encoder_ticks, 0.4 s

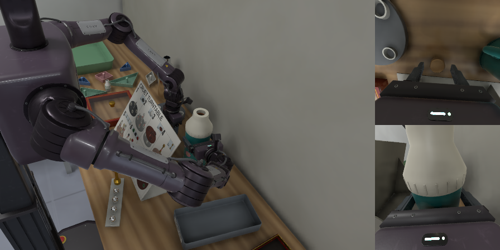R joints 62 30 -110 61 19 49 69, 562 7 923, 8 98 -17, 100 -8 0, 103. L joints 86 25 -125 74 -53 5 -37, 528 182 827, 0 1 -100, 0 -100 -1, 68. Torso joints 810. Base. Camera 81 -700 1697, 40 66 -64, 89 -46 8
2752,2384,797,2740,2264,2605,2831,103,3026,2330,625,2894,1440,2107,1624,68,810,0,0,2048

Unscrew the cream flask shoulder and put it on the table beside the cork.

2752,2384,798,2739,2263,2605,2832,93,3155,2333,646,2989,1355,2162,1511,82,810,0,0,2048
